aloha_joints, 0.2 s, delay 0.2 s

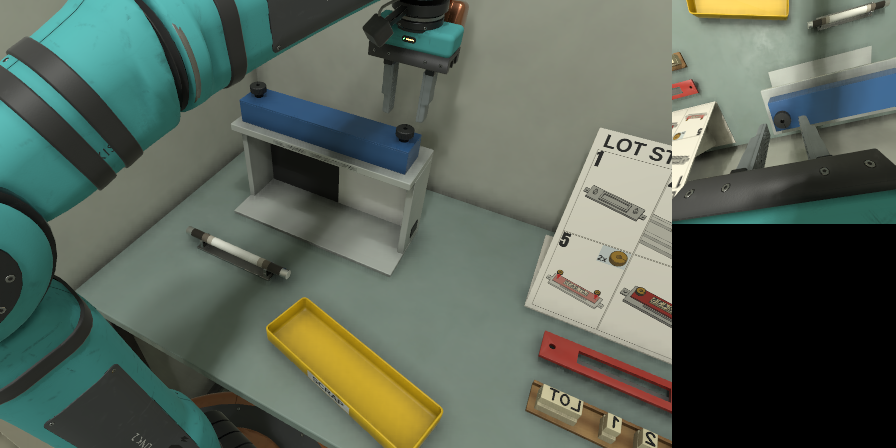R joints 20 -13 99 0 95 -12, 484 -156 288, -1 1 -100, 15 99 0, 41. Camera -112 -262 627, 68 24 -69, 34 -94 2
[0.355, -0.231, 1.731, 0.002, 1.651, -0.202, 0.37]

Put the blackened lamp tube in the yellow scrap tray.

[0.279, -0.314, 1.790, -0.001, 1.674, -0.401, 0.37]
